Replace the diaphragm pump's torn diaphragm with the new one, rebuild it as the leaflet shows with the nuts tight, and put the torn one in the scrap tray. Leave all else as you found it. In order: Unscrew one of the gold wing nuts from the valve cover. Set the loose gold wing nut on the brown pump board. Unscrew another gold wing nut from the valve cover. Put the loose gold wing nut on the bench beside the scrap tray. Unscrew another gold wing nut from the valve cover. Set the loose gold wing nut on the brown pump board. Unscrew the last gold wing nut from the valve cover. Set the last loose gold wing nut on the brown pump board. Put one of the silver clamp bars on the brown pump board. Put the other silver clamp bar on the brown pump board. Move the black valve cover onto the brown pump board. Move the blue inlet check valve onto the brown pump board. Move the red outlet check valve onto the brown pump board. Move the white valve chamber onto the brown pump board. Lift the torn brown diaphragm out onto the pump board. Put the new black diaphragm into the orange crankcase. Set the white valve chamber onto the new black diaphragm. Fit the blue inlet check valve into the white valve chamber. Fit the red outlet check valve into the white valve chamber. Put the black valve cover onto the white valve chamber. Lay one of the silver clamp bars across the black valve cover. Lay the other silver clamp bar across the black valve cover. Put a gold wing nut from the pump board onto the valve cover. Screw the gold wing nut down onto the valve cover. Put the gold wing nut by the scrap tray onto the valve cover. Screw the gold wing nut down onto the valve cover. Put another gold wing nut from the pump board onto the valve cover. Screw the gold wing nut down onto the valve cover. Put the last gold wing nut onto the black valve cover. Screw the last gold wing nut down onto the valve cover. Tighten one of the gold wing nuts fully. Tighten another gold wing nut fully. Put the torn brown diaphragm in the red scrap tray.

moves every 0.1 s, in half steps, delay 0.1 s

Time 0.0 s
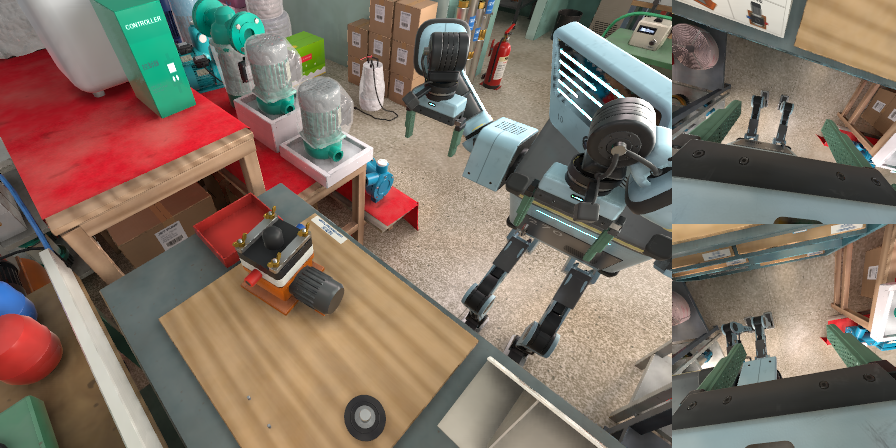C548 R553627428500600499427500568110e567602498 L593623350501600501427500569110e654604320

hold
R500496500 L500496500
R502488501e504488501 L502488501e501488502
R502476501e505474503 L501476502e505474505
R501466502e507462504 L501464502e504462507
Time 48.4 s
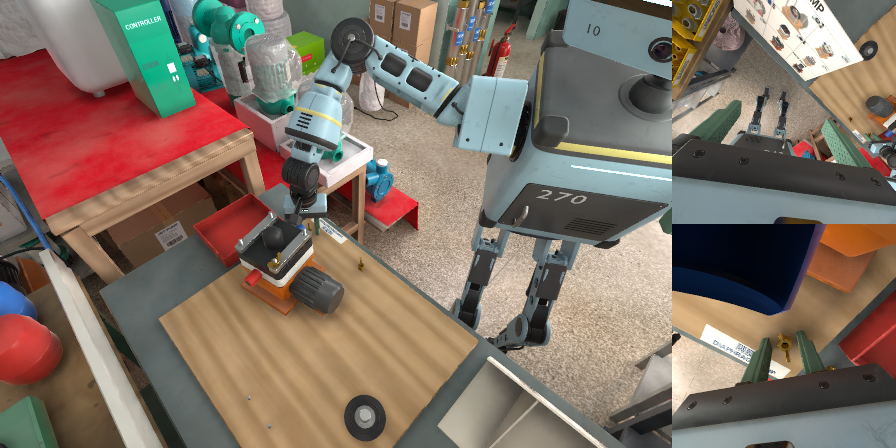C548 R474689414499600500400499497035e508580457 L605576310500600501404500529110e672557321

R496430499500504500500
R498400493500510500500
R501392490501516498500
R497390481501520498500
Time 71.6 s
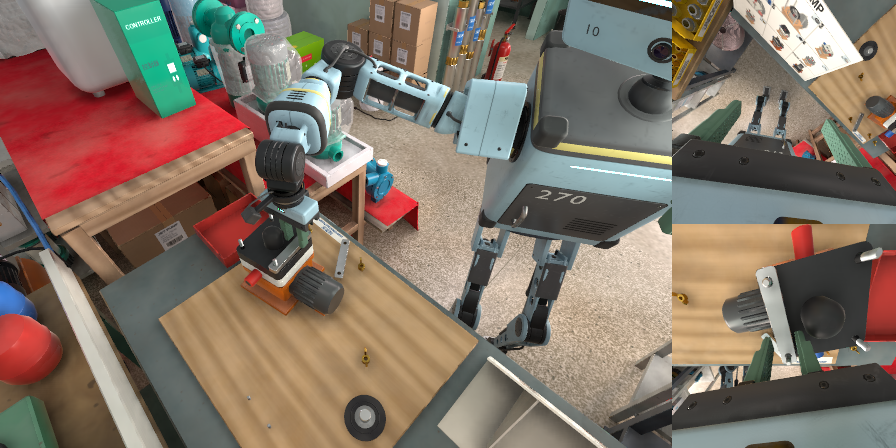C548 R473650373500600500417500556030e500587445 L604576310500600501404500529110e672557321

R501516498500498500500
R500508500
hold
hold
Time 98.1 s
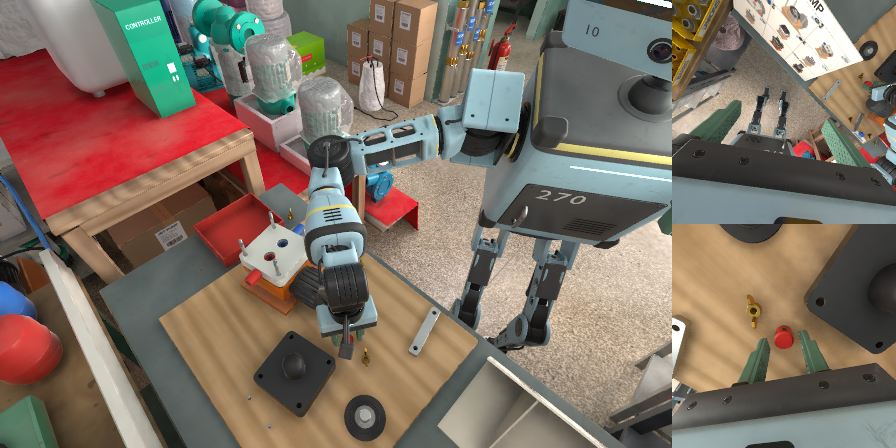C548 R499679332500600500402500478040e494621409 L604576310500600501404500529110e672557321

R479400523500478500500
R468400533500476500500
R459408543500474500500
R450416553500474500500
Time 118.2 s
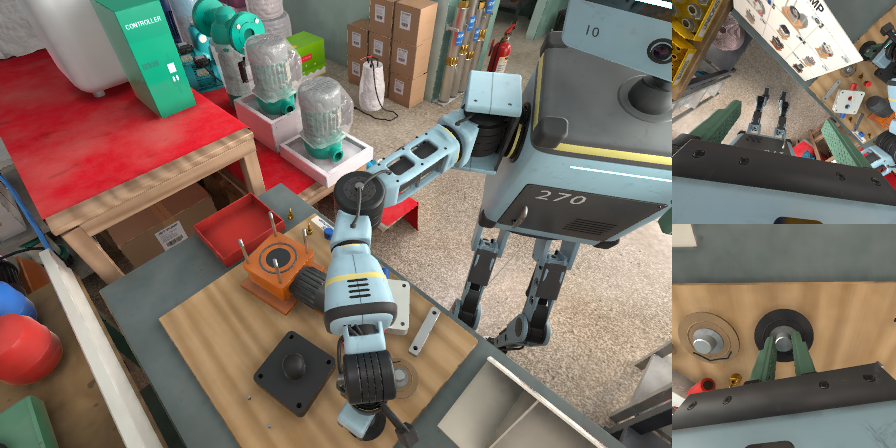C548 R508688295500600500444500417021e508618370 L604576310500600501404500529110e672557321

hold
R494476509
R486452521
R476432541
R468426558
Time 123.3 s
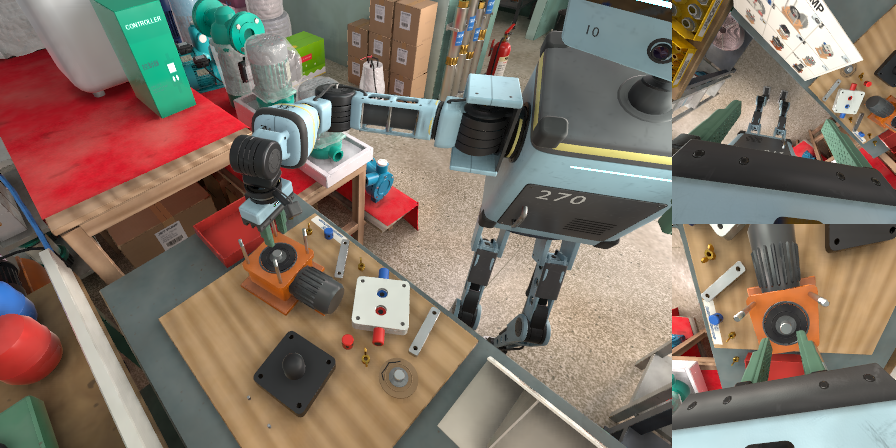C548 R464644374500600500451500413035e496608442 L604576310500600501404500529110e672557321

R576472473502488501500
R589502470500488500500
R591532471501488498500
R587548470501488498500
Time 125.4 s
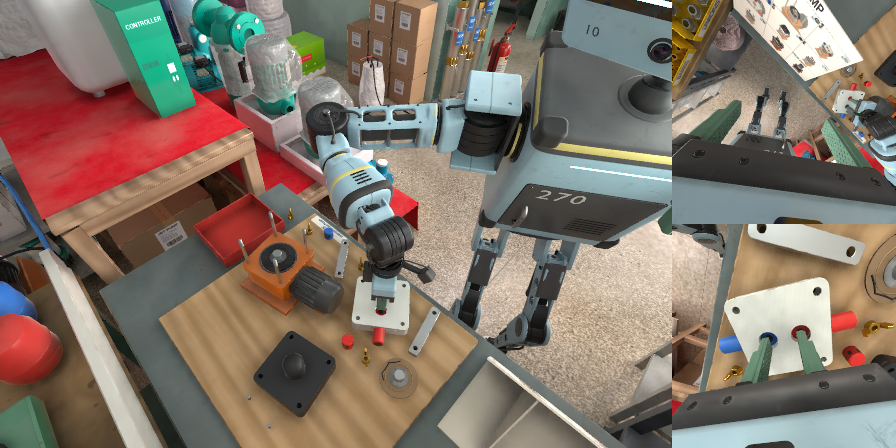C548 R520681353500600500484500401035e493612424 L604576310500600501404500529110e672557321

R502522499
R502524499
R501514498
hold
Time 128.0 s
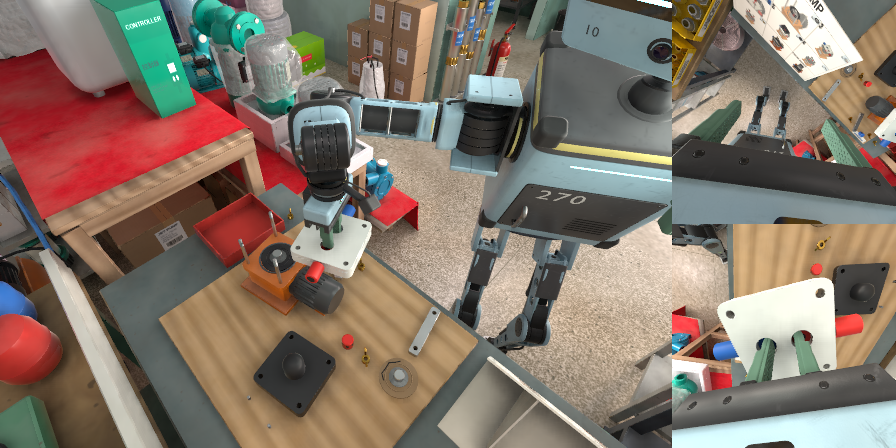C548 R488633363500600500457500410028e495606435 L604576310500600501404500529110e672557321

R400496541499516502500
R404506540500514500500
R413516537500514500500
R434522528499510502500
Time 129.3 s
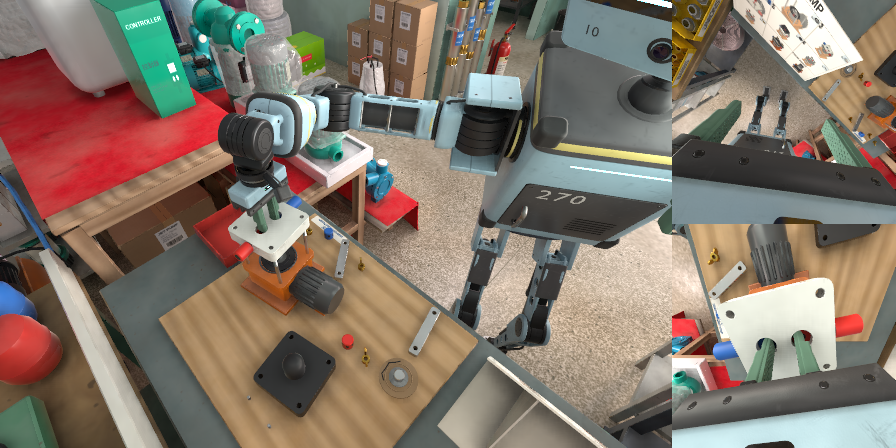C548 R460639376499600501444500417028e496607440 L604576310500600501404500529110e672557321

R500510500
R502510501
R502510501
R500506500500500500500
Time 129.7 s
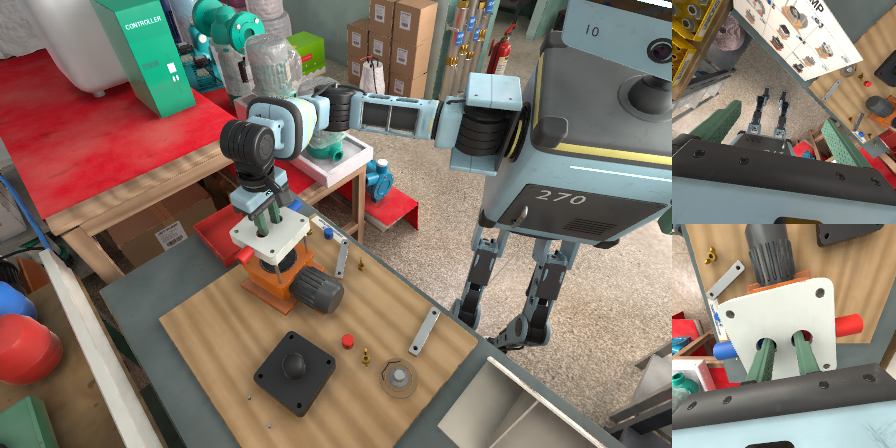C548 R460641376500600500444500417028e496607441 L604576310500600501404500529110e672557321

hold
hold
hold
R500518500
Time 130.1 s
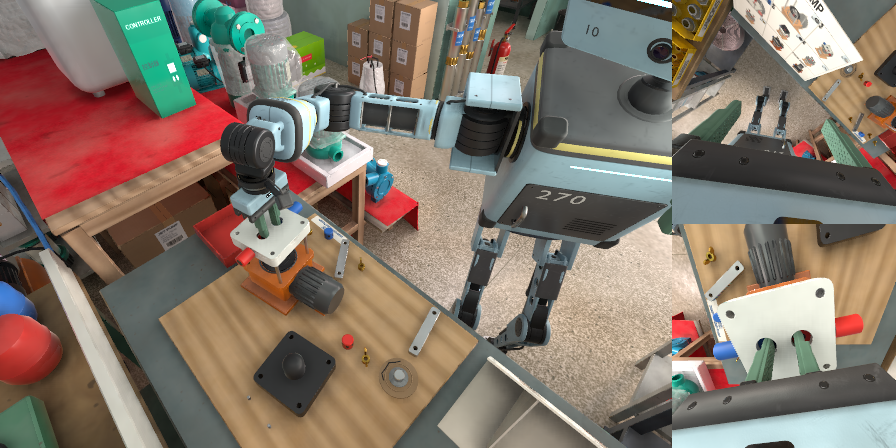C548 R460642376500600500444500417028e496607441 L604576310500600501404500529110e672557321

R500538500
R500550500
R502552501
R502552501
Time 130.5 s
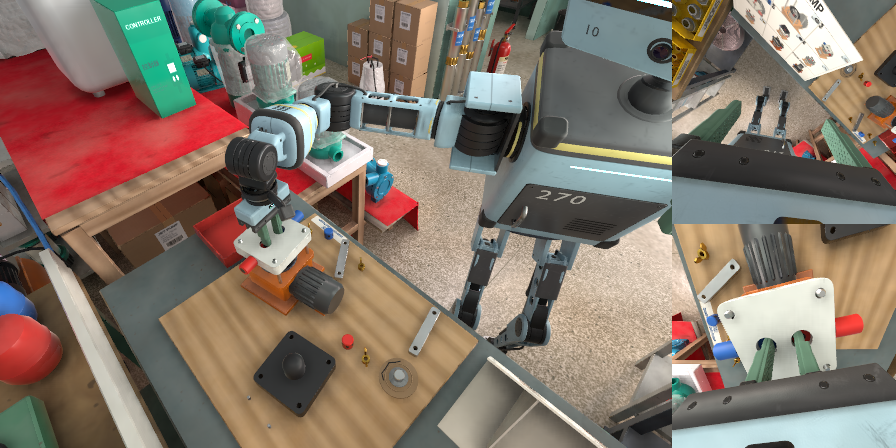C548 R459652376499600500444500417028e497608443 L604576310500600501404500529110e672557321

R500548500
R500536500
R500522500
R500510500
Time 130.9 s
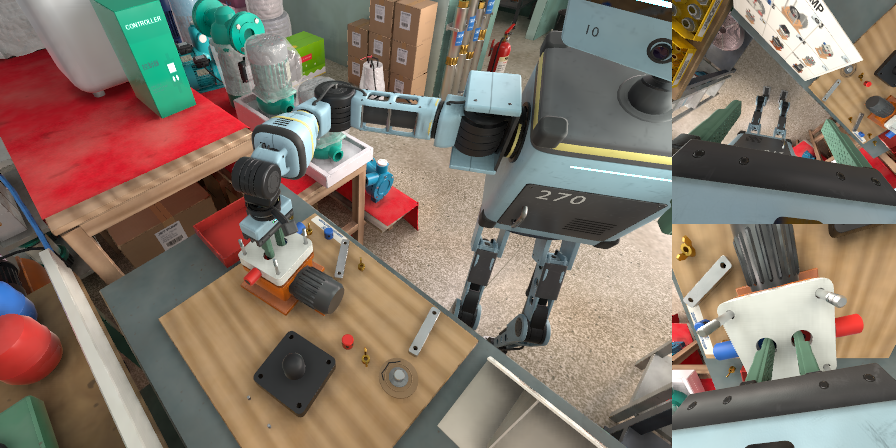C548 R459661376499600501444500417028e497608443 L604576310500600501404500529110e672557321

hold
hold
hold
R502502501500500500515
R502502501500500500508
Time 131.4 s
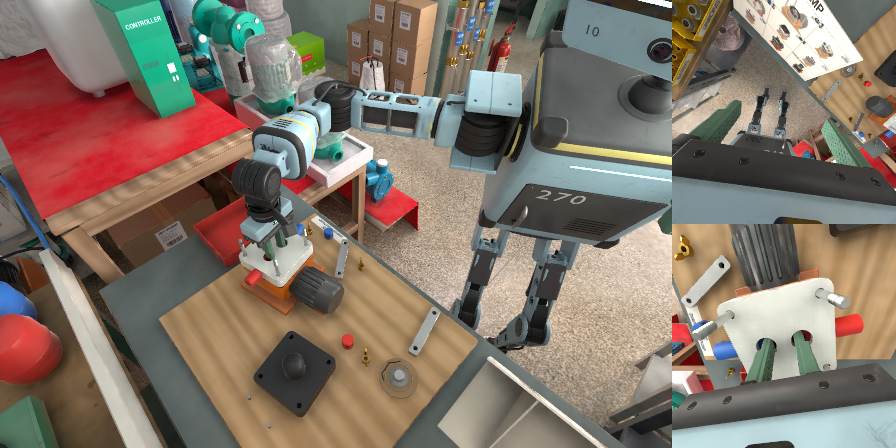C548 R459661376500600500444500417028e497608443 L604576310500600501404500529110e672557321

hold
hold
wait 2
R506474510500510500500
R517450523500518500504
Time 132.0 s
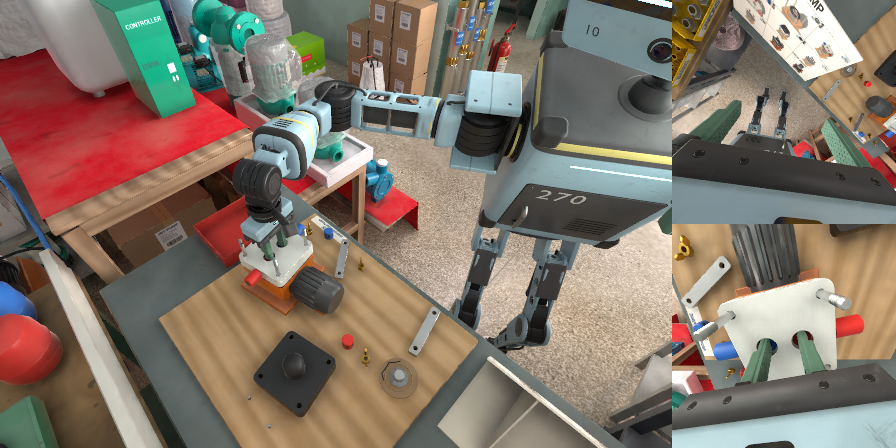C548 R460661376500600501443500418036e497608444 L604576310500600501404500529110e672557321

R537446545500526500500
R554458568501532498500e530500572
R565478582501536498500e542504588
R568498585501536498500
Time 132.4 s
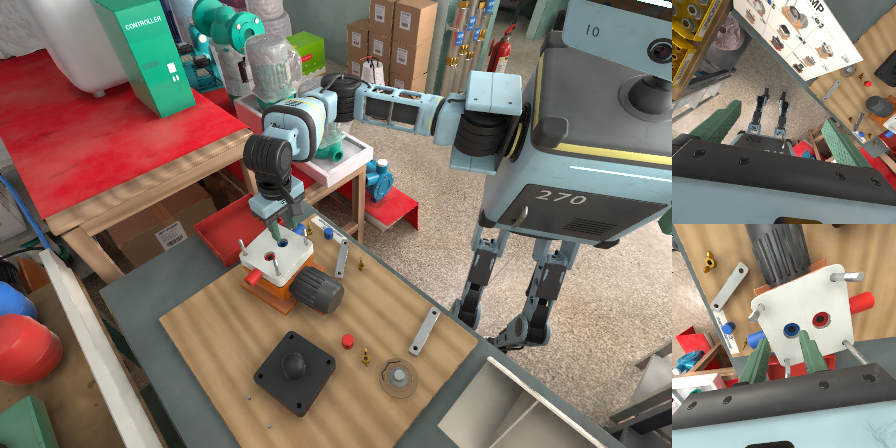C548 R468651387499600500428500431040e503607458 L604576310500600501404500529110e672557321

R567522582501536498500
R564542577501536498500
R555566565499536498500e558506568
R542584551499536498500e549510550
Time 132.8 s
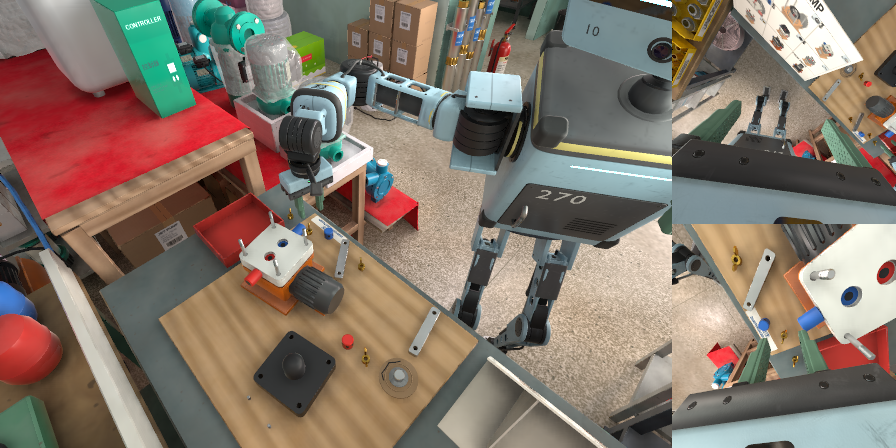C548 R482656404499600501412500453040e516607475 L604576310500600501404500529110e672557321

R528596533501536498500e530508533
R518594519501534498500e513506514
R508576508500534500500e501506502
R503556505500534500500e499506498
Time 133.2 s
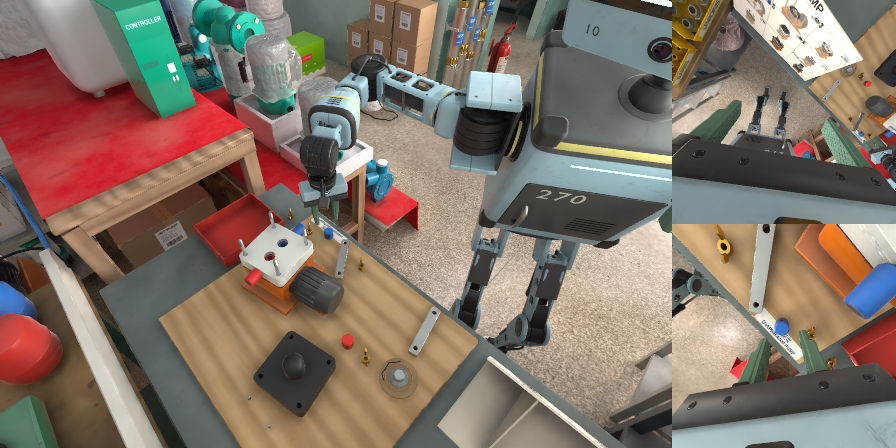C548 R488676411500600500403500477040e520608479 L604576310500600501404500529110e672557321

R502528501500520500500
hold
hold
R500500500500500500500
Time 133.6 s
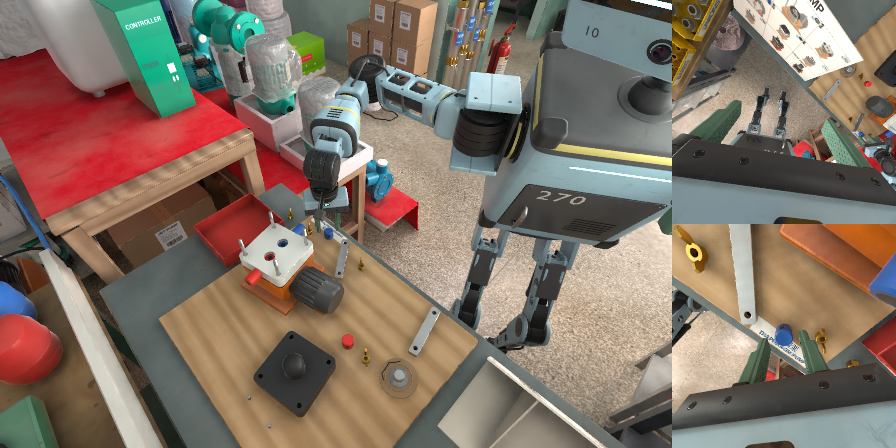C548 R488682411500600500401500489040e520609479 L604576310500600501404500529110e672557321

hold
R498502499
R500514500
R500526500
R500526500
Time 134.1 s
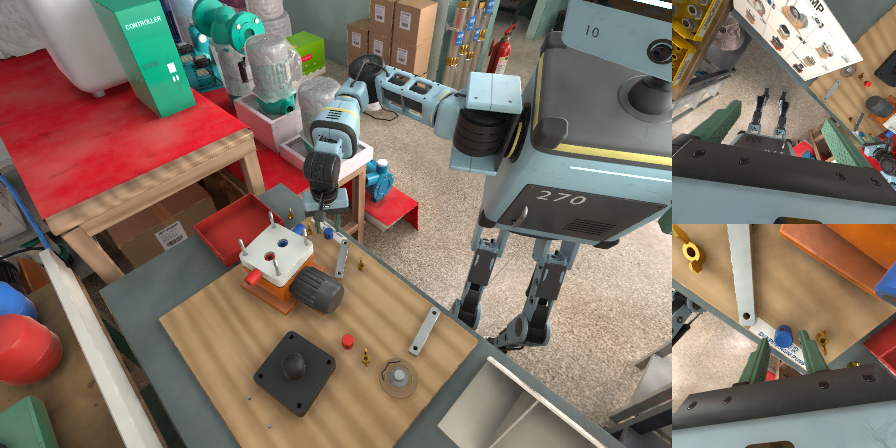C548 R488685411500600500401500489040e519609478 L604576310500600501404500529110e672557321

R500520500
hold
hold
R500500500
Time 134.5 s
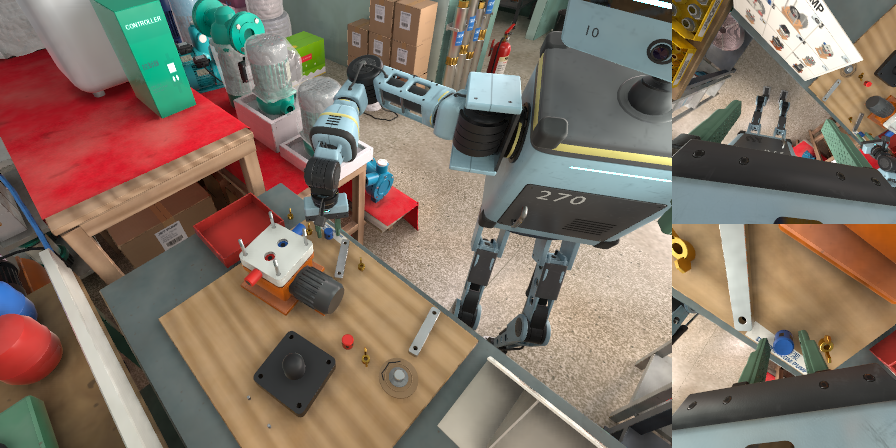C548 R488687411500600500401500489040e518609478 L604576310500600501404500529110e672557321

R500500500500500500460
hold
R500500500
hold
hold
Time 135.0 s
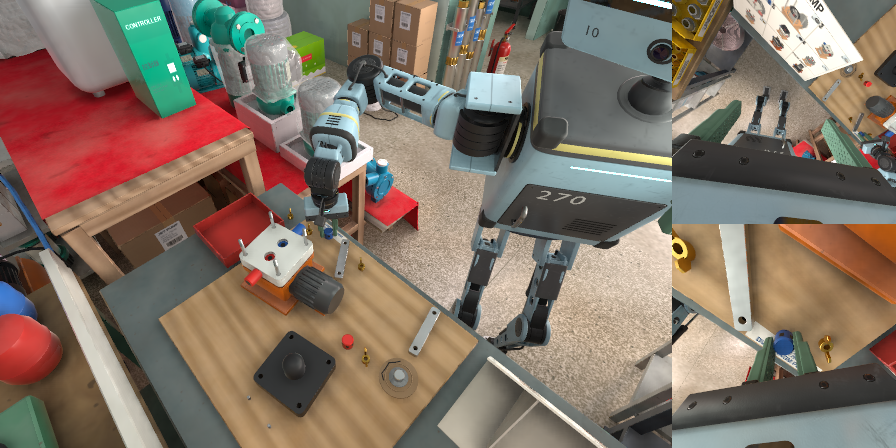C548 R488687411500600500401500489024e518609478 L604576310500600501404500529110e672557321

hold
R500474500500506500500e508506508
R498444499500512500500
R495420495500516500500
R491406489500518500500e499492498
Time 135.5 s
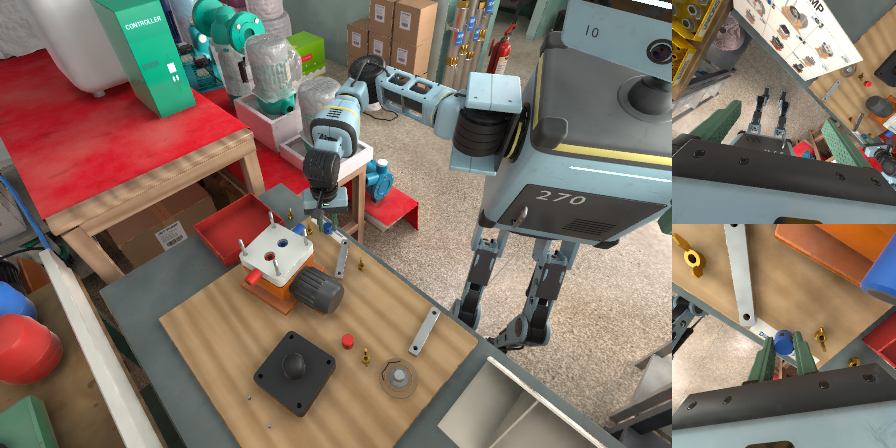C548 R488677410500600500400500497024e520608479 L604576310500600501404500529110e672557321

R482402481500520500500e487496486
R473406470501520498500e472496474
R462414457501520498500e456494455
R451428443502520501500e446492438
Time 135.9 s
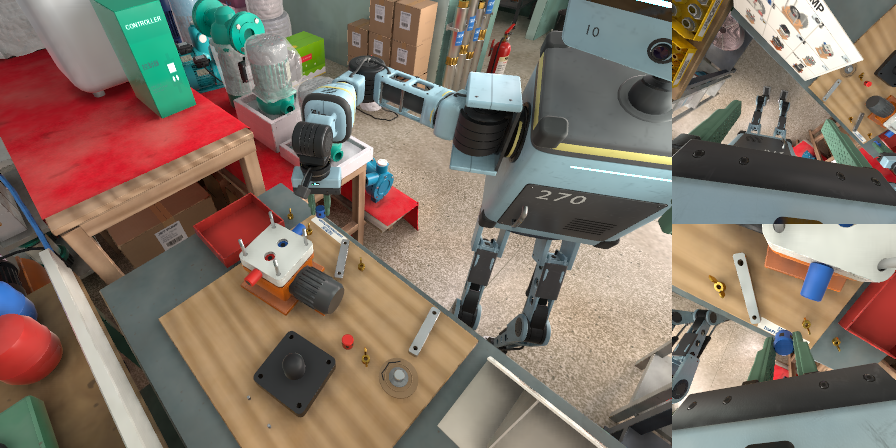C548 R482656404500600499401500512024e515607474 L604576311500600501404500529110e672556322

R444448433502518501500e442496424
R437468425500518500500e443500418
R436488423499520502500e450502418
R441508428499520502500
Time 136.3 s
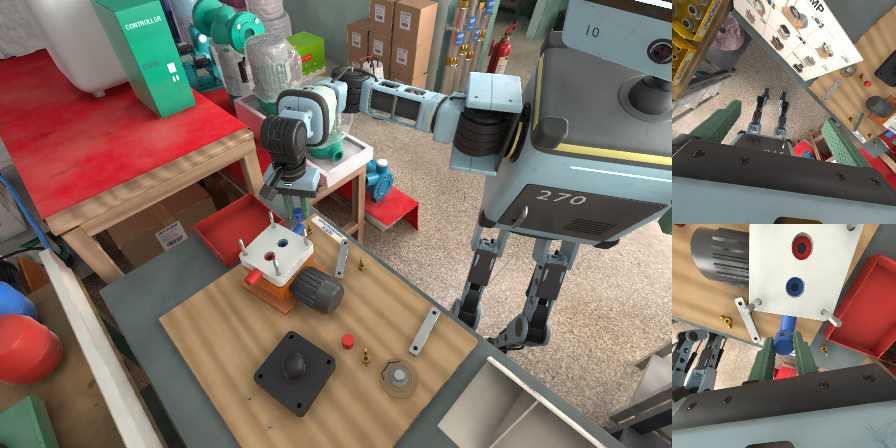C548 R469649389501600500403501526024e503607457 L604575310500600501404500529110e672556322

R456522447499520502500
R470524465499518502500
R485516486499510502500
R497508495500504500500
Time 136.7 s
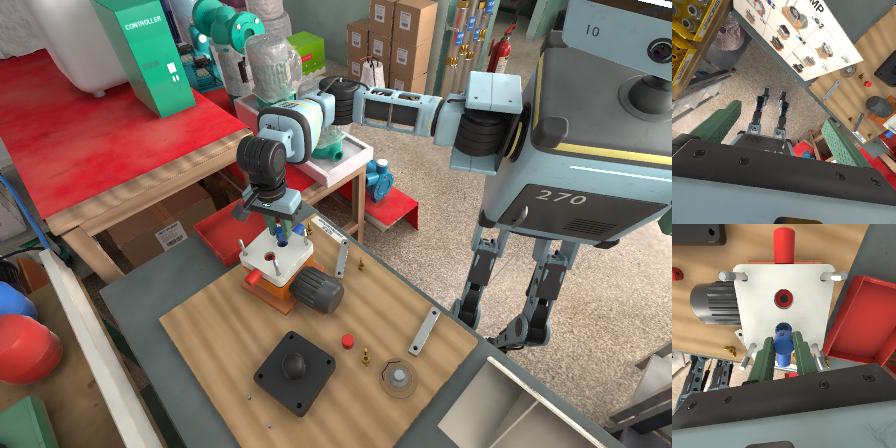C548 R463653381500600500407500537024e499607448 L604576310500600501404500529110e672557321

R500502500
hold
R499502502
R501510502
R503518503
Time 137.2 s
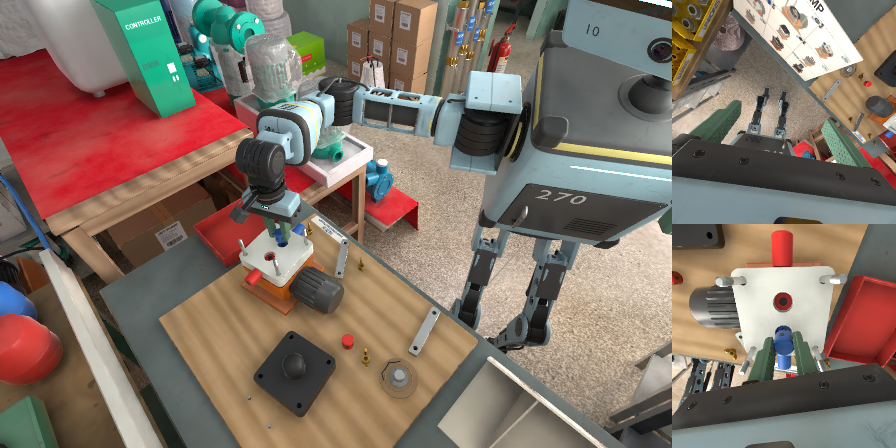C548 R462654381500600500407500538024e499607448 L604576310500600501404500529110e672557321

R502520501
R501518498
R501518498
R502516501
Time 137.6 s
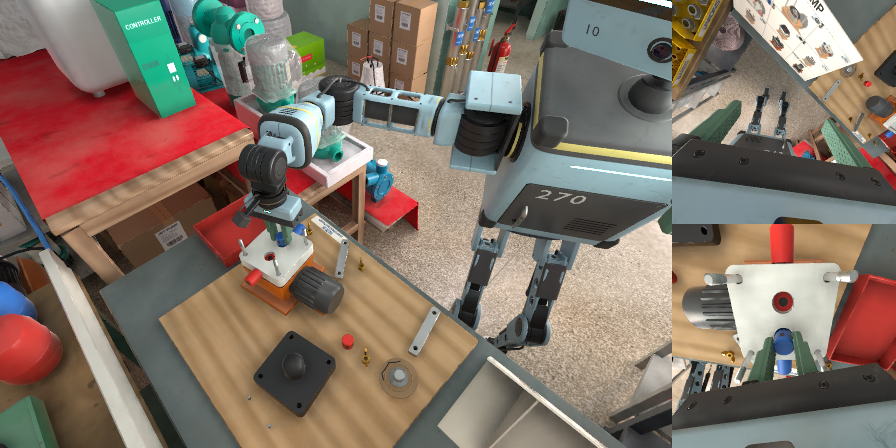C548 R463657381500600500407500538024e499607449 L604576310500600501404500529110e672557321

hold
R500504500
hold
hold
R500504500500500500516
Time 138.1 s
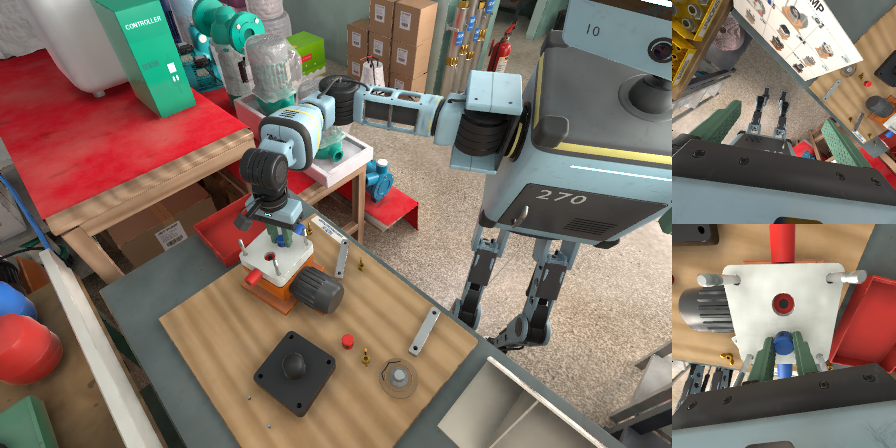C548 R463659381500600500407500538024e499607449 L604576310500600501404500529110e672557321

hold
hold
hold
hold
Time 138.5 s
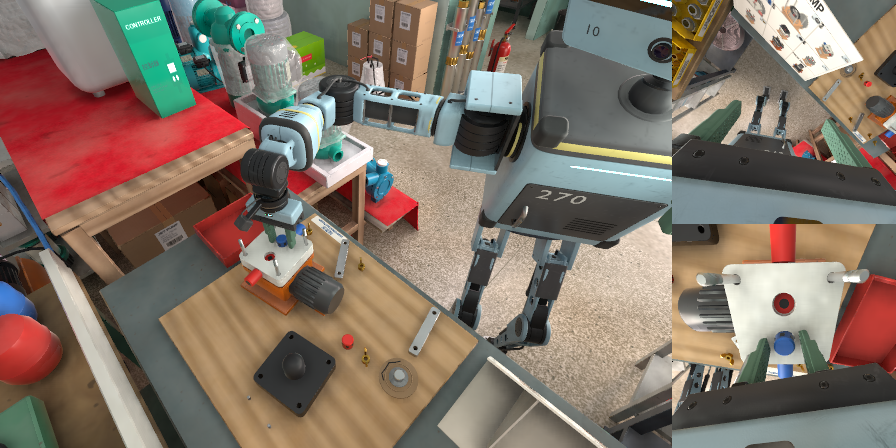C548 R463659381500600500407500538040e499607449 L604576310500600501404500529110e672557321

hold
R503476497500498500500
R509452490500494500500
R525450467500488500500
R541466447500484500500
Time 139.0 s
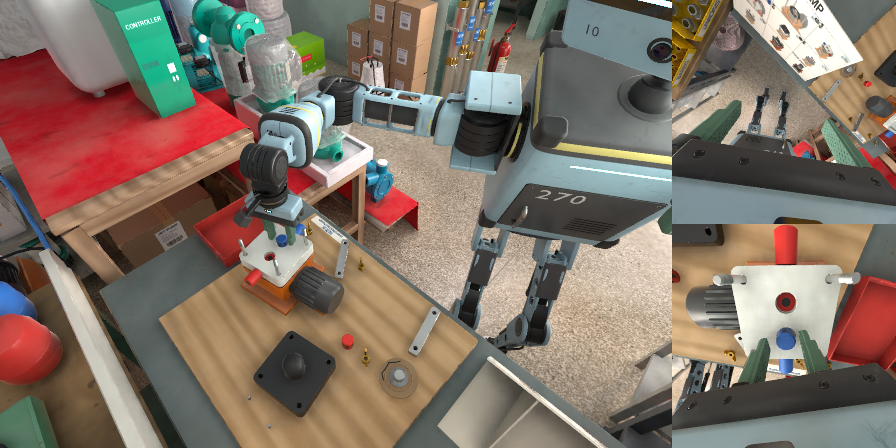C548 R464653379500600500406500535040e498607447 L604576310500600501404500529110e672557321

R554478430500482500500
R559486421500482500500
R562494417500480500500
R564502418500480500500
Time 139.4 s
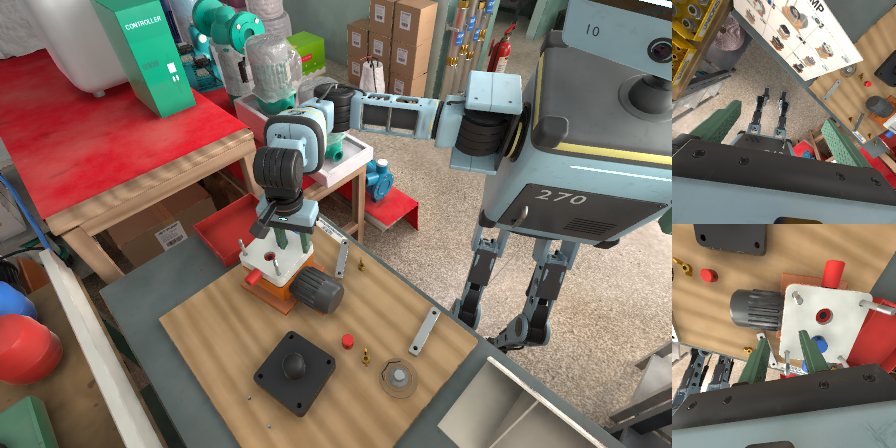C548 R476649363500600499402500522040e495608435 L604576310500600501404500529110e672557321

R563514422502482501500
R561524421500482500500
R558538424500482500500
R554552430500482500500e498508437
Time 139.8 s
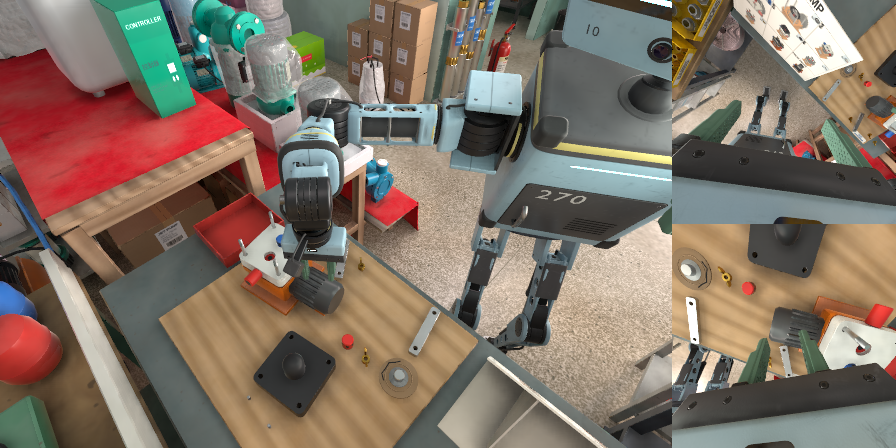C548 R489652346500600500400500508040e493610420 L604576310500600501404500529110e672557321

R545568440500482500500
R536578450498482499500
R526588466498482499500
R516586478498482499500
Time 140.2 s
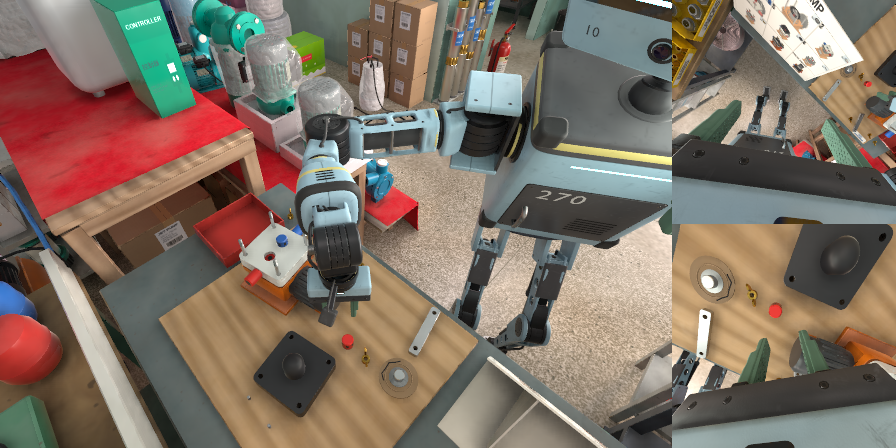C548 R498668334500600500400500495040e493614410 L604576310500600501404500529110e672557321

R509570490500482500500
R503550497500482500500
R501526498
R500508500498496499500
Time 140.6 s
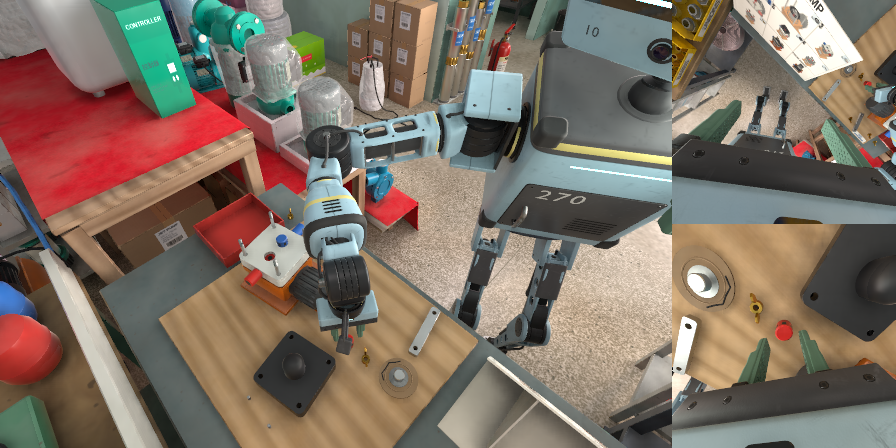C548 R500681331500600500402500482040e494617408 L604576310500600501404500529110e672557321

hold
hold
R500514500
R500528500
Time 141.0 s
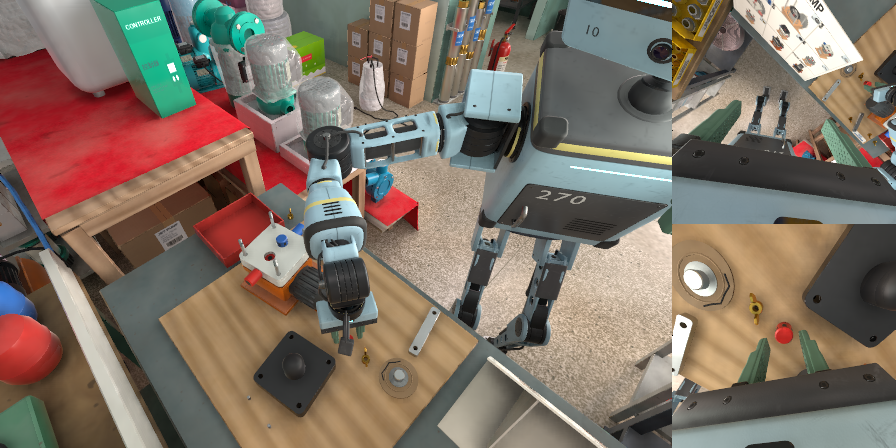C548 R500682331500600500402500481040e494617408 L604576310500600501404500529110e672557321

R500530500
R500520500
R500510500
hold
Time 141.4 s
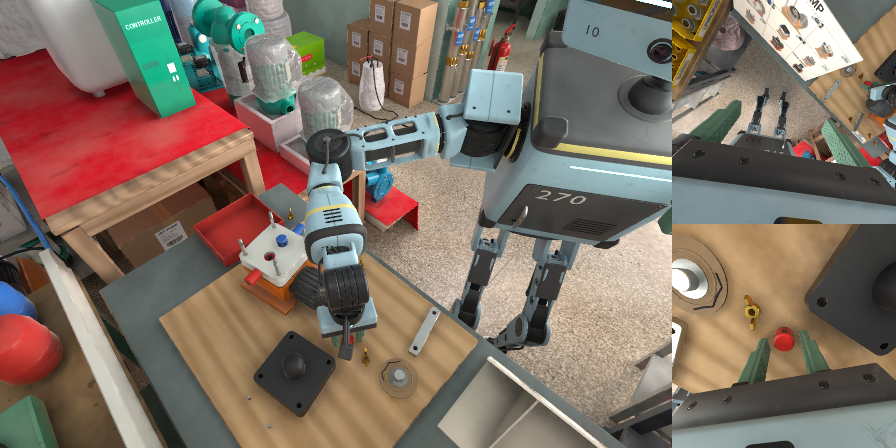C548 R500687332500600500402500481040e494619407 L604576310500600501404500529110e672557321

hold
R500500500500500500460
hold
hold
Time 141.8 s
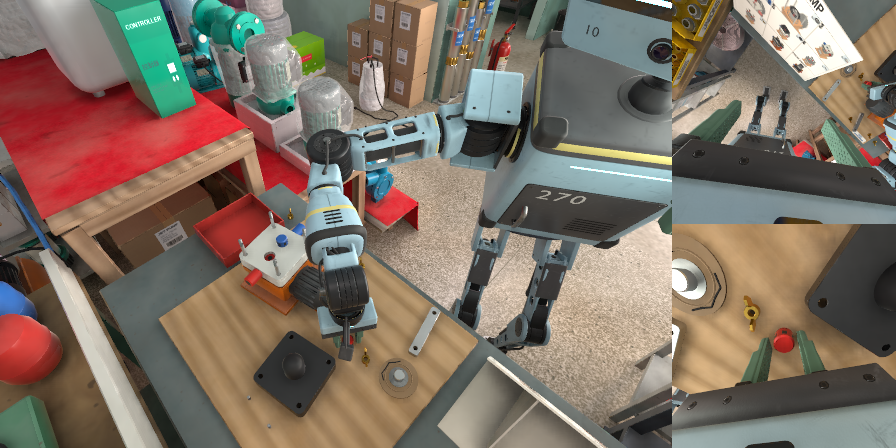C548 R500687332500600500402500481025e494619407 L604576310500600501404500529110e672557321

hold
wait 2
R500472500500506500500
R498444501500514500500
R492418506500518500500e496472514
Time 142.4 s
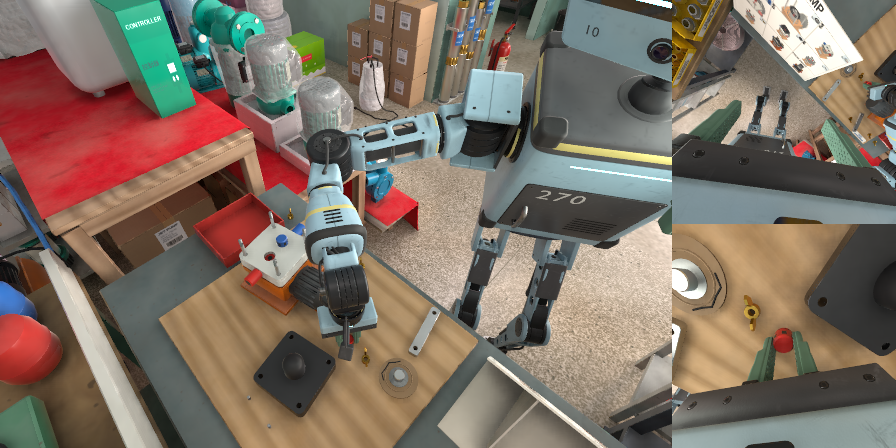C548 R500683331500600499401500484025e494617408 L604576310500600501404500529110e672557321

R486404513502520501500e496468515
R478398521502522501500e497470520
R472402528502522501500e497474526
R462406533500522500500
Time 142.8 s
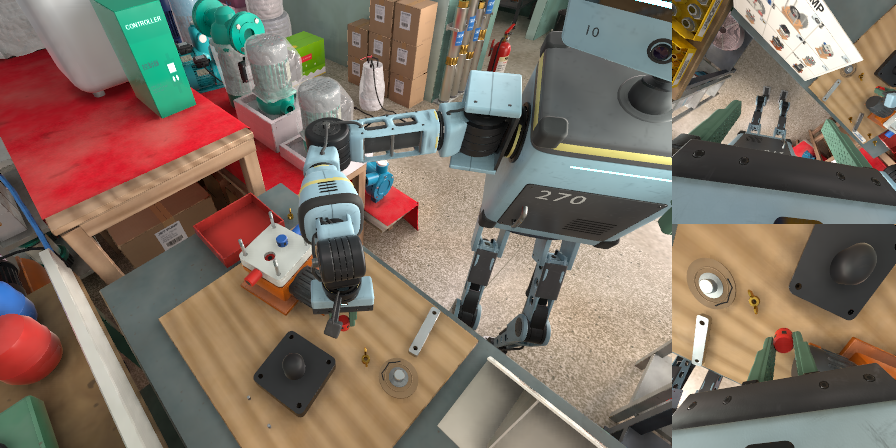C548 R496663335500600500400500500025e493611413 L604576310500600501404500529110e672557321

R456414540500522500500
R448420546501520498500
R442428553500520500500
R435438557502522501500
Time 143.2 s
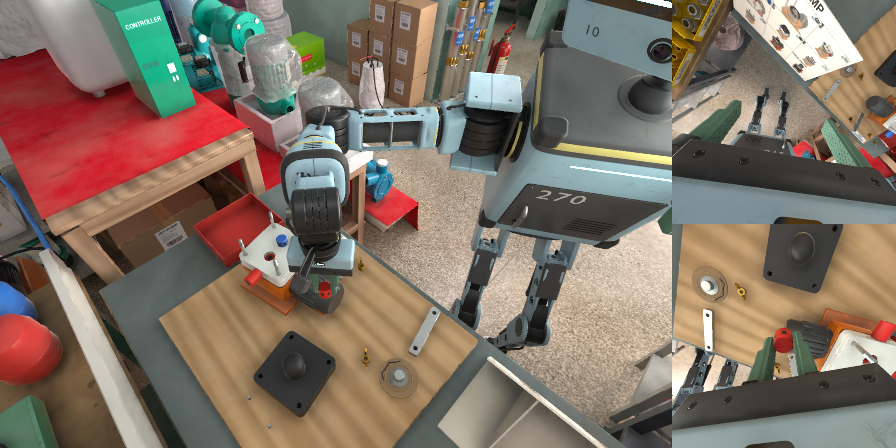C548 R486645344500600499401500515025e493607420 L604576310500600501404500529110e672557321

R431448562502522501500
R426464565500522500500
R424482566500522500500
R424510566502522501500
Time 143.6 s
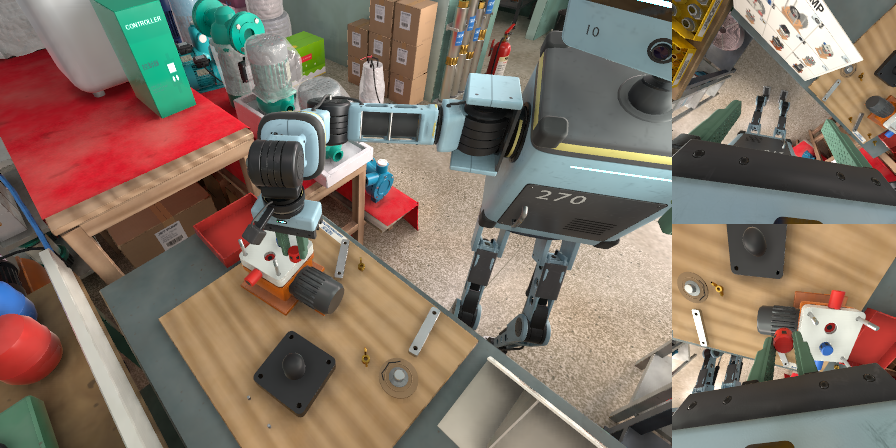C548 R471635358501600500405501531025e493606428 L604576310500600501404500529110e672557321

R429536562499522502500
R446560547499522502500
R464574532500522500500
R483570516500520500500
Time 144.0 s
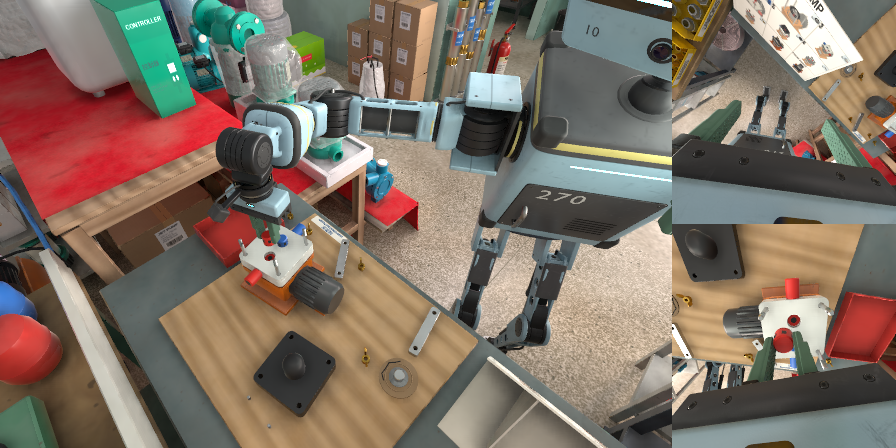C548 R458644370500600500411500547025e495607436 L604576310500600501404500529110e672557321

R492552506500520500500
R498528501
R500508500500504500500
hold
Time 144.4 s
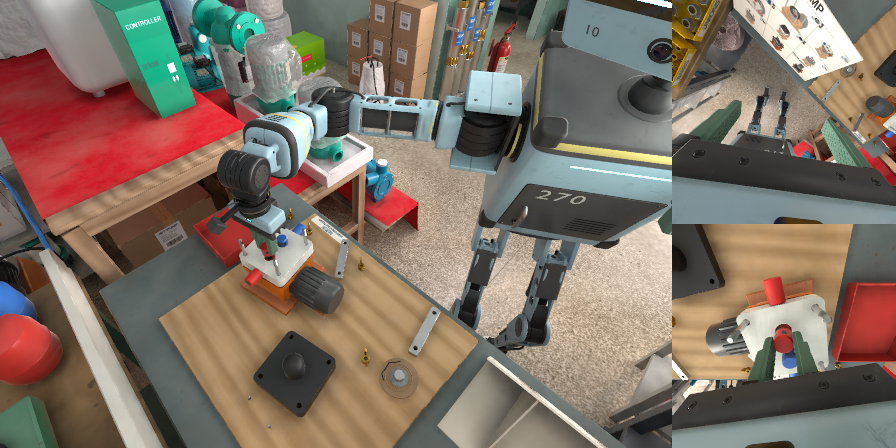C548 R456653371500600500417500556025e495608437 L604576310500600501404500529110e672557321

hold
R502508501
R504516501
R502518501
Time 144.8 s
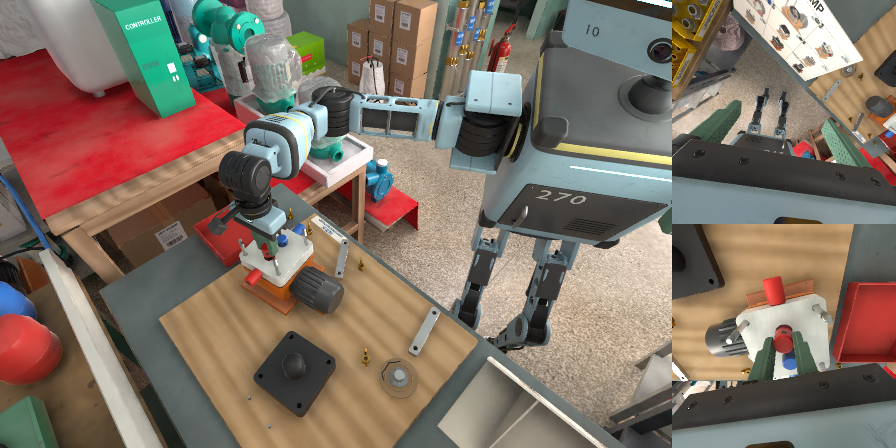C548 R457655371500600500417500556025e495608438 L604576310500600501404500529110e672557321

R500516500
R500516500
R500516500
R502514501
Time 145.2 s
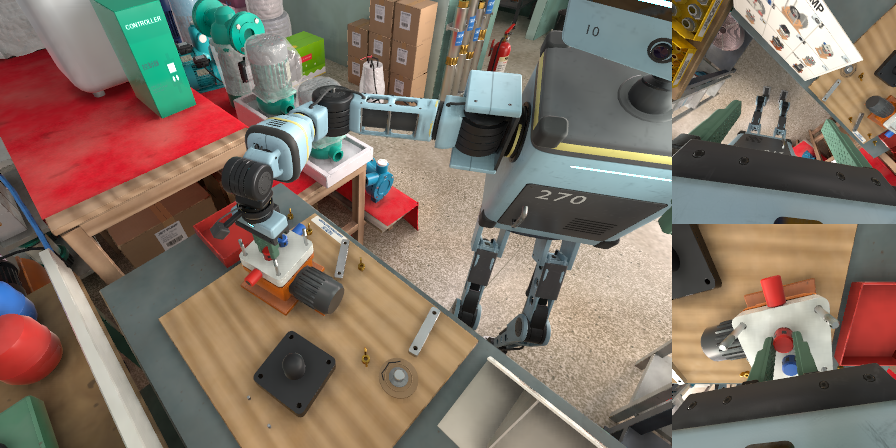C548 R457658372500600500417500556025e495608438 L604576310500600501404500529110e672557321

hold
hold
R500504500501500498516
hold
R500502500
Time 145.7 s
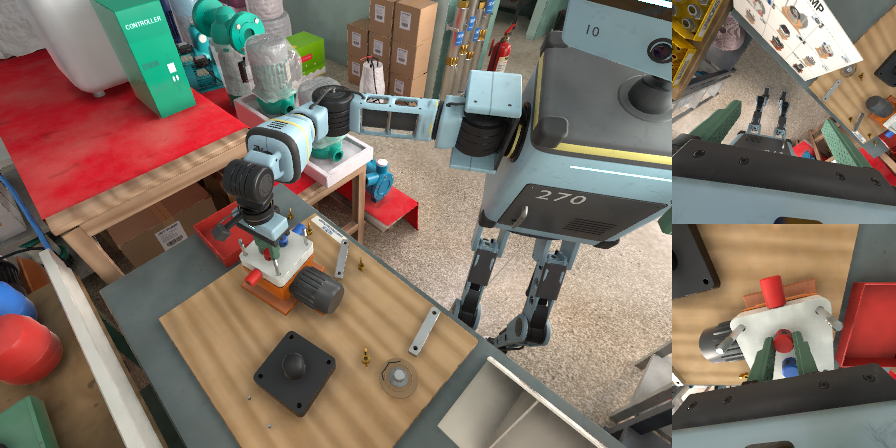C548 R457659372500600500417500556038e495608438 L604576310500600501404500529110e672557321

hold
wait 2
R500462500
R500424500499500502522
R502400494
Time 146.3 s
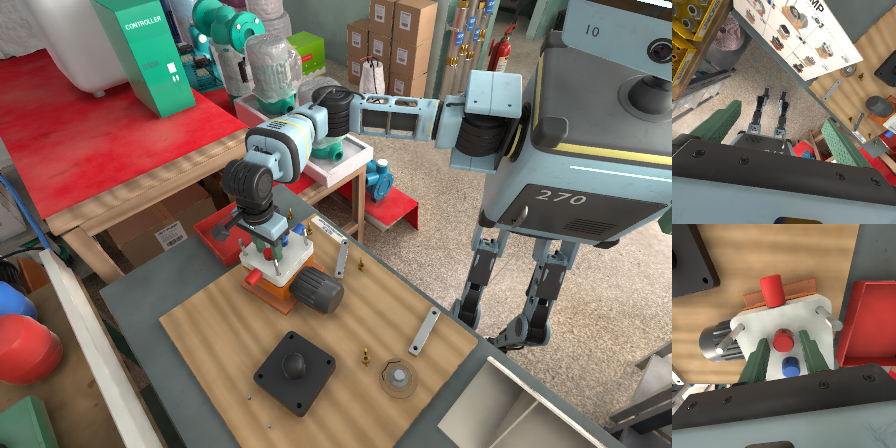C548 R457654372500600500417500556041e495608438 L604576310500600501404500529110e672557321

R504400485
R509418467
R514446450
R519488429e491494440
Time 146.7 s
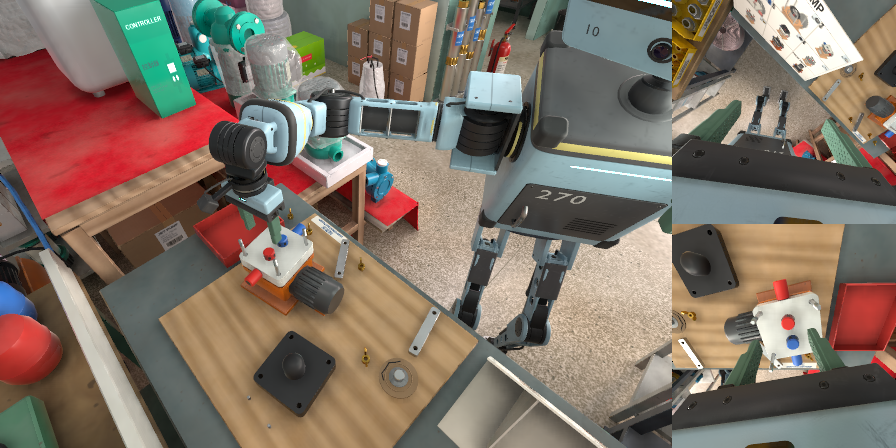C548 R458635367500600499417500556063e493607428 L604576310500600501404500529110e672557321

R525522416e494496438
R526546410e496500437
R526560410
R524564411
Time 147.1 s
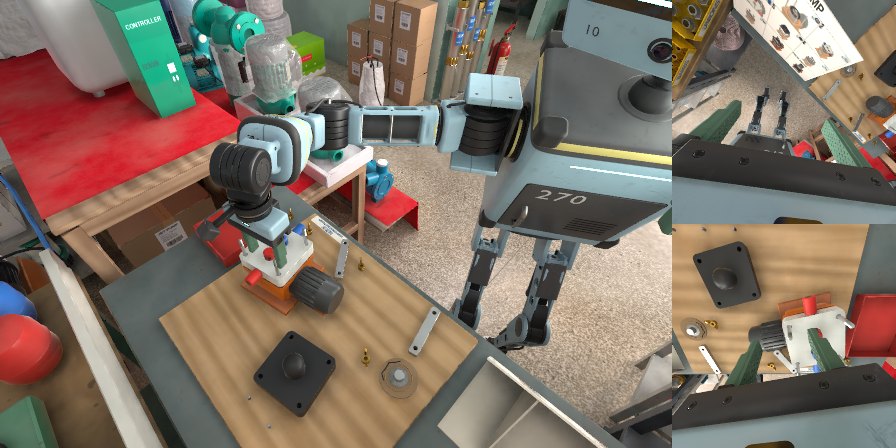C548 R463640349500600500417500556063e493607415 L604576310500600501404500529110e672557321

R525570416
R524570418
R524572418
R521572423
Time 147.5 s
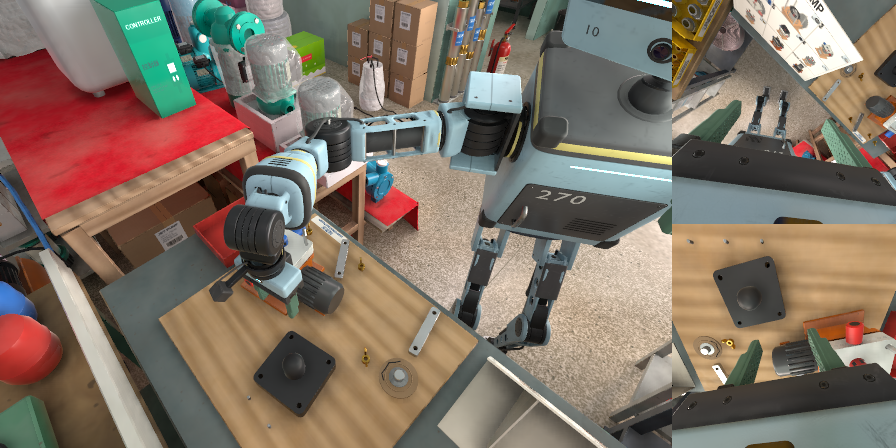C548 R468655331500600500417500556063e495611400 L604576310500600501404500529110e672557321

R519568430
R514556448
R509544467
R504524485
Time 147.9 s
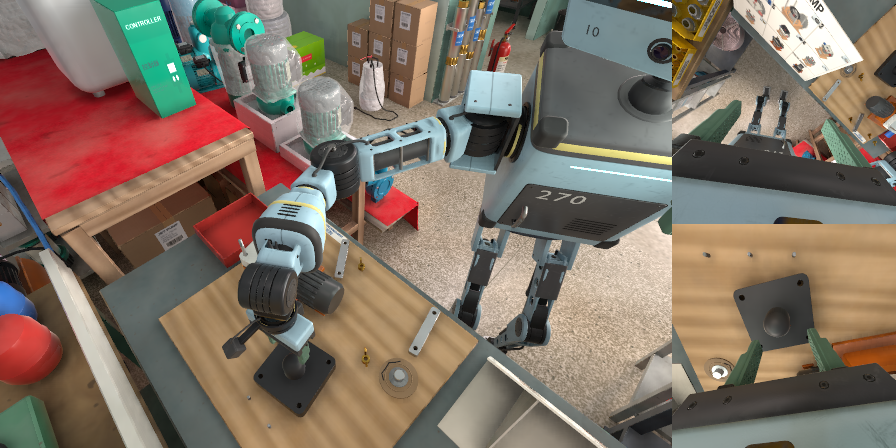C548 R472669317500600500417500556063e498616389 L604576310500600501404500529110e672557321

hold
hold
hold
R500528500e500502500
